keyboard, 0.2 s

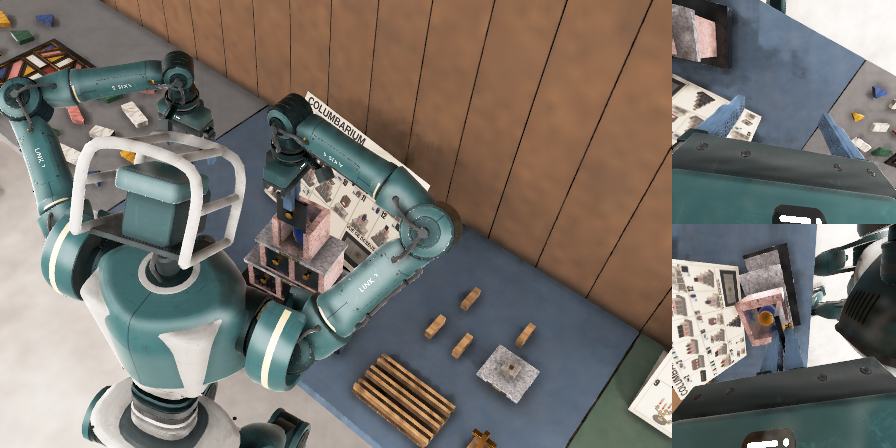R -47 936 866, 0 100 0, -51 0 -86, 5. L -281 1027 1102, 0 100 0, -86 0 51, 104. Base. Camera 1308, 3 75 66, 100 -4 0

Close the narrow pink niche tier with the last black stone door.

R> f3 x5
